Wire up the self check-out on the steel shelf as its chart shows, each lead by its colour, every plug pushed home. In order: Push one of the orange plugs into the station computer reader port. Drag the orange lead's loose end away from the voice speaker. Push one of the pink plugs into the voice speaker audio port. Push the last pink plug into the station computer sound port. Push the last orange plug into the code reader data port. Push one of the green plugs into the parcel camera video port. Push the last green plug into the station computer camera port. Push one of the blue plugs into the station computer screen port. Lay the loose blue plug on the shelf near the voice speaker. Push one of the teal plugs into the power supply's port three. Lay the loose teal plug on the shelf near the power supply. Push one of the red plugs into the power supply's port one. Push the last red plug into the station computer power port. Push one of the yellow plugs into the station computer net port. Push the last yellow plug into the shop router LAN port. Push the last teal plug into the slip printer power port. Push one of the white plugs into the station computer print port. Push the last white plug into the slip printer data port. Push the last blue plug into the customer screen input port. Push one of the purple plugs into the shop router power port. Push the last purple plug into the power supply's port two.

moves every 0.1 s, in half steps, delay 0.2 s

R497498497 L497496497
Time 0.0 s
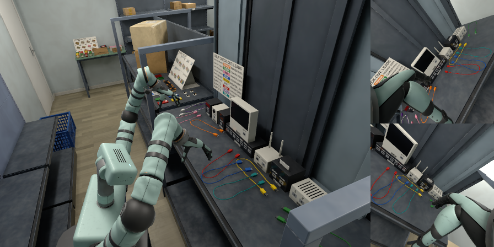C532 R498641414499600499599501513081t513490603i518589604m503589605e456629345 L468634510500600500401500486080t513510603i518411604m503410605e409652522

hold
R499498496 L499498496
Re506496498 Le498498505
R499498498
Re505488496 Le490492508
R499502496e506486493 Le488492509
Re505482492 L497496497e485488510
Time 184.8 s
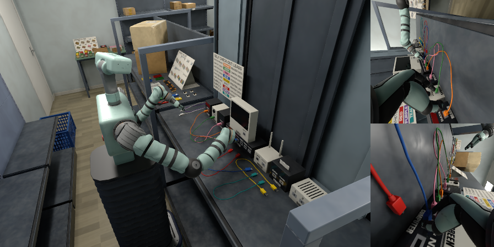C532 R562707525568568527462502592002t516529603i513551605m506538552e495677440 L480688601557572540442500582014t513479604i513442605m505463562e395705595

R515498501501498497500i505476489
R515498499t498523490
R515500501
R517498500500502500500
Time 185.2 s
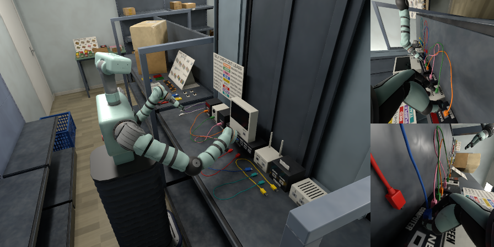C532 R563707525568568528460502592003t517529604i513552605m506538552e495676441 L480688601557572540442500582014t513479604i513442605m505463562e395705595

R518498502
R516498502 L506500500
hold
Rt500525489
hold
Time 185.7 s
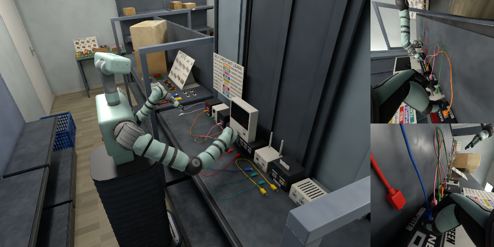C532 R563706525568568528460502592005t517527604i513552605m506538552e495676441 L480688601557572540442500582014t513479604i513442605m505463562e395705595

hold
R513498501t499513496i502486496
R511498500t499500500i500499500
R508498499t500499500i500501500
Rt500499500i500502500
Rt500498500i500502500
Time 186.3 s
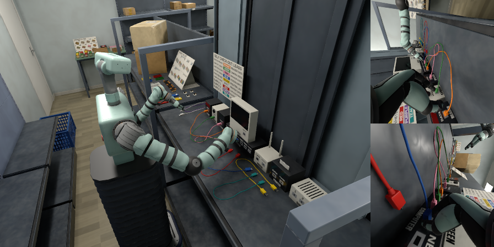C532 R563706525568568528460502592007t517525605i513553605m506538552e495676441 L480688601557572540442500582014t513479604i513442605m505463562e395705595

Rt499498500i499503500
Rt498493500i499507500m500499504
Rt497494500i499508500m500499505
R502496499t495494500i498509501m499500506
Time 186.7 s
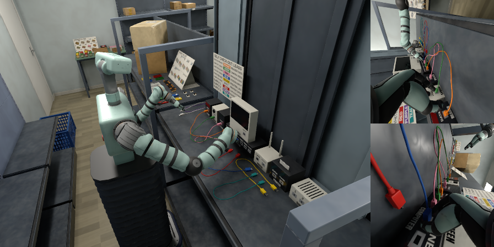C532 R563706525568568528460502592010t517523604i514555605m506537553e495676441 L480688601557572540442500582014t513479604i513442605m505463562e395705595

R497490497t494495500i498509501m499500505
R485482495t494495500i498507501m500500505
R475474490500502500500t494496500i499504500m500500504
R461464487502504499500t498499500i500497500m500500502
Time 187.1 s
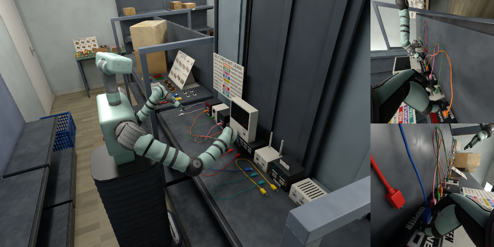C532 R562705525568568528461502592020t513518604i512564605m505537560e495676439 L481688601556572540443500582014t513479604i513442605m505463562e395705595

R454458485503504501500t501502500i501495500m500500501e491502465
R458462486503504501500i501495500
R470472490
R485484495501502502500
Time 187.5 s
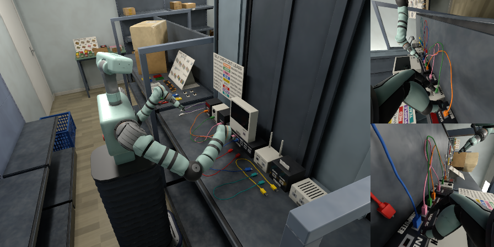C532 R554697522569568526464501593019t512518604i513562606m505536562e493676431 L480688601557572540443500582014t513479604i513442605m505463562e395705595

hold
R498498501500500500500
hold
hold
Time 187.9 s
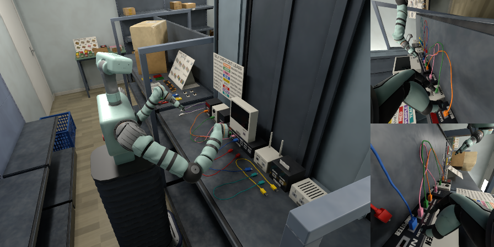C532 R552696521569568526465500594017t512518604i513561606m505536562e493676430 L481688601556572540442500582014t513479604i513442605m505463562e395705595

hold
R497496499
R500496494t501498500i500501500
R502494482500502500500
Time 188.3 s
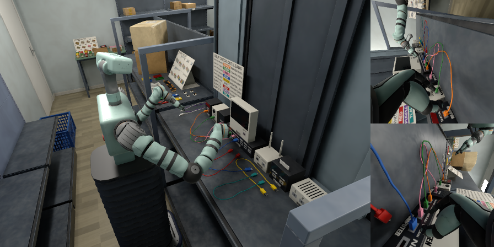C532 R552696521569568526465500594017t512518604i513561606m505536562e493676430 L480688601557572540442500582014t513479604i513442605m505463562e395705595

R507492463500504500500t500498500
R512488442500506500500
R516488423500506500500
R518492412501508502500
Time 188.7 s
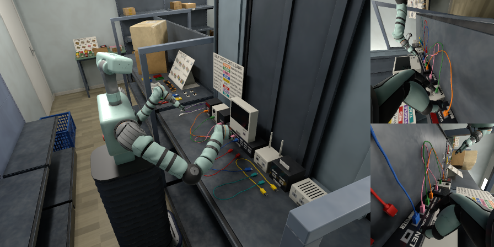C532 R554695514569568524467500595020t513517604i513562606m505536562e492674424 L481688601557572540443500582014t513479604i513442605m505463562e395705595

R520496407499510503500
R521498409498508501500
R520504411498508501500
R520508411499510503500
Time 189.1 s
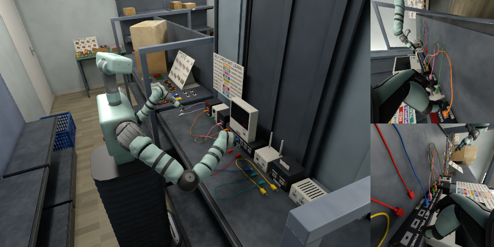C532 R558694494570569519473500596020t513516604i513562606m505536562e487671411 L481688601557572540443500582014t513479604i513442605m505463562e395705595

R517512416501508502500
R515518426500508500500
R509518439
R505512457498504501500
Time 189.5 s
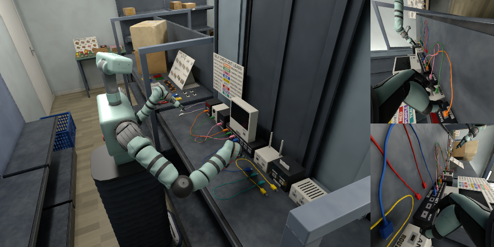C532 R563697475570570515479500598020t513516604i513562606m505536562e482669403 L481688601557572540443500582014t513479604i513442605m505463562e395705595

R502508476
R499502492500502500500
hold
hold
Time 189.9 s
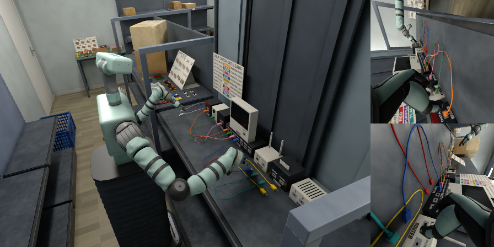C532 R564700469570570513481500598020t513516604i513562606m505536562e480670401 L481688601556572540442500582014t513479604i513442605m505463562e395705595

hold
hold
hold
R496496501
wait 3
R501510502500502500500
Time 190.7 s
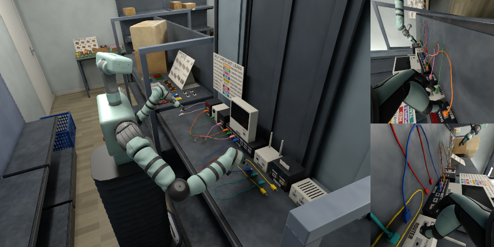C532 R564700469570570513481500598020t513516604i513562606m505536562e479670401 L481688601556572540442500582014t513479604i513442605m505463562e395705595

R505524502500506500500
R510538505500510500500
R515546505498512501500
R510544505497510499500
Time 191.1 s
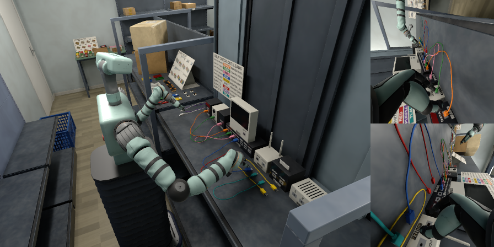C532 R566707470570570510487500599020t513516604i513562606m505536562e480673403 L481688601556572540442500582014t513479604i513442605m505463562e395705595

R503536503499506498500
R498524501
R496514501
hold
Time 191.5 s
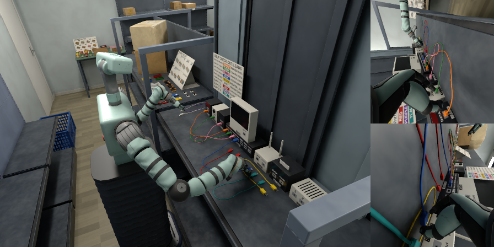C532 R567714470571570507490500600020t513516604i513562606m505536562e479677406 L481688601556572540443500582014t513479604i513442605m505463562e395705595

hold
Rt500503500i500496500
Rt500505500i500494500
hold
Rt500504500i500494500
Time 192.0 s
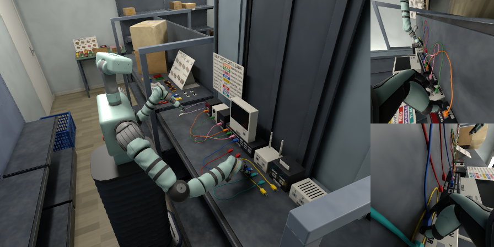C532 R567715470571570506490501600018t513517604i513561606m505536562e479677406 L481688601556572540442500582014t513479604i513442605m505463562e395705595

Rt500504500i500494500
Ri500494500
Rt500504500i501493500
Rt500501500i500496499
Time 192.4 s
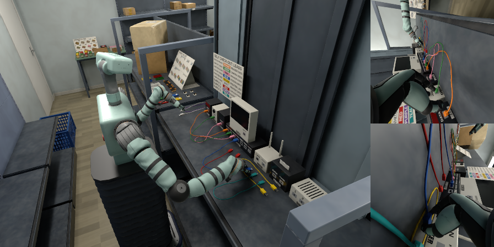C532 R567715470571570506490501600010t513522604i513554606m505536562e479677406 L481688601556572540442500582014t513479604i513442605m505463562e395705595

Rt501506498i502491497m500500499
Rt501513496i502486494m500500497
Rt501512497i502489496
Rt501508498i501494498m500500497
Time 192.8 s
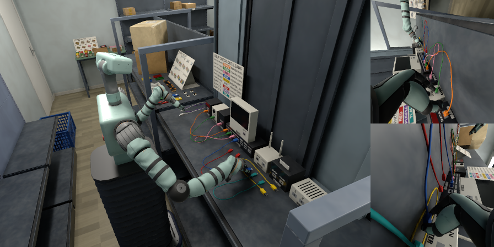C532 R567715470571570506490501600009t513523604i513551606m505537562e479677406 L481688601556572540442500582014t513479604i513442605m505463562e395705595

Rm500500497
hold
Rm500500497
hold
R497492503e500504504
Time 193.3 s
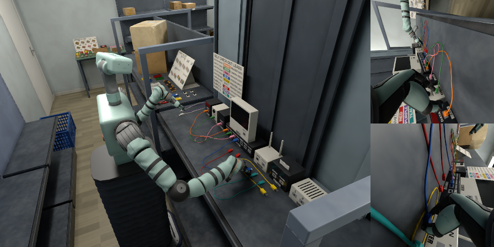C532 R567715470571570506490501600008t513523604i513551605m506537556e479677406 L481688601556572540443500582014t513479604i513442605m505463562e395705595

R492486507500498500500m500500498
R484474521500494500500
R474466538500490500500
R463466559500484500500
R456470577500480500500i501492498m500501499
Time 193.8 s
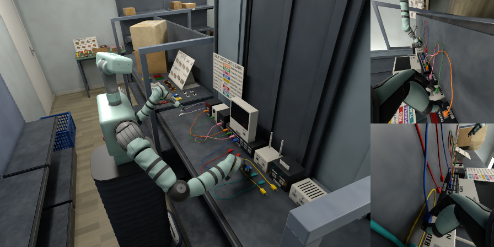C532 R565711474571570509487501599008t513523604i513551605m506537554e480676406 L481688601556572540442500582014t513479604i513442605m505463562e395705595

R452476587501480502500
R449482592501482502500
R450484594502482499500
R452488593502482499500i501493498
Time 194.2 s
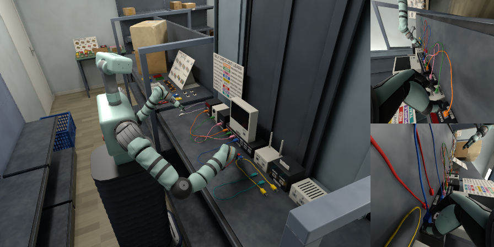C532 R555706491569570518474501597009t513523604i513551605m506538553e483677411 L481688601556572540442500582014t513479604i513442605m505463562e395705595

R451490591500484500500
R451492589500486500500e516518554
R452494589500486500500e516518558
R453494591500484500500e515514563
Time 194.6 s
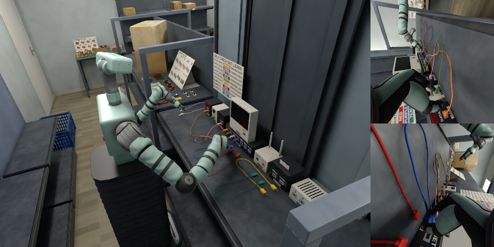C532 R545704512566570526462501593009t513523604i513551606m506538553e487680422 L481688601556572540442500582014t513479604i513442605m505463562e395705595

R452496593500484500500
R452500593502484499500
R455504594503484501500
R457508595501484502500t501510498i502491497
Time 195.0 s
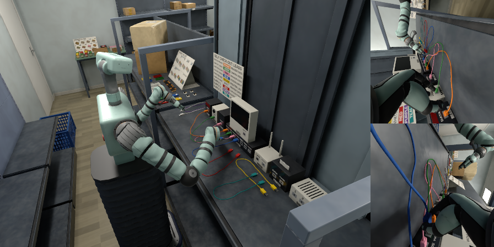C532 R535704532563570534452501588009t513523604i513551606m506538553e490682436 L481688601556572540442500582014t513479604i513442605m505463562e395705595

R458514593500482500500t501511497i502489496
R460518590500480500500t501513497i502488496
R464520580500480500500t502514496i502486495m500500499
R470522567502482499500t501516495i502485494
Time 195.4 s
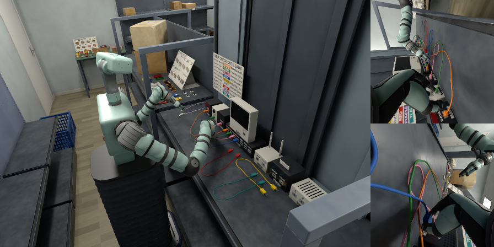C532 R526708554557570542441500581008t513523604i513551605m506538553e491683453 L481688601556572540442500582014t513479604i513442605m505463562e395705595

R478524549502484499500
R487522533500486500500t502516495
R492516518500492500500t502516495i503484494
R496510506500496500500t501511497i502488496
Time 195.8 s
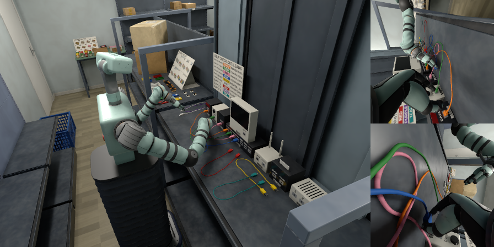C532 R520713568551570549431500572008t513524604i513551605m506538553e490682465 L480688601556572540442500582014t513479604i513442605m505463562e395705595

R498504501t500507499i501492498
hold
Rt501511497i501491497
Rt502514496i502490496
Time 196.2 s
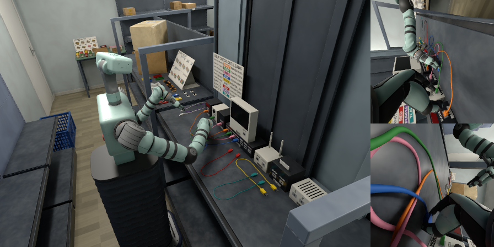C532 R520715570550570551428500570009t512522605i513550605m506538552e489682467 L480688601557572540442500582014t513479604i513442605m505463562e395705595

Rt501511497i501492497
Rt500503499i500497499
Rt500499500i500501500
Rt500498500i500502500
